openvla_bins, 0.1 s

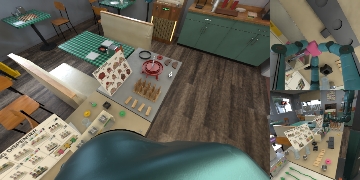R -269 412 657, 1 57 82, -2 82 -57, 32, tips 0 -28 152, 15 8 148, -25 14 152. Base. Head -25 55. Camera 923, 0 -57 -82

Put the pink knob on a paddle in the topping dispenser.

126 127 128 128 128 128 31 128 128 128 128 128 128 128 129 128 128 128 128 128 128
